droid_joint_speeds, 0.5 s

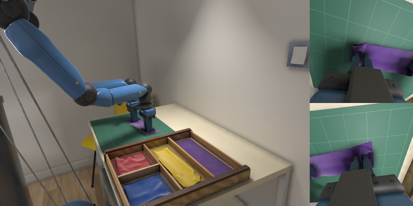R joints -19 26 62 0 -88 14, 561 -50 807, 1 -1 -100, 9 -100 1, 16. L joints -12 19 73 -1 -92 17, 540 125 807, 1 2 -100, 9 -100 -1, 16. Torso joints 724. Base. Camera 195 -1021 1286, 37 88 -31, 91 -41 -7

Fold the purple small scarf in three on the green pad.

[-0.03, 0.02, -0.04, 0.00, 0.01, 0.03, 0.96, -0.03, 0.02, -0.02, 0.01, 0.00, 0.03, 0.96, 0.000, 0.000, 0.000, 0.000]
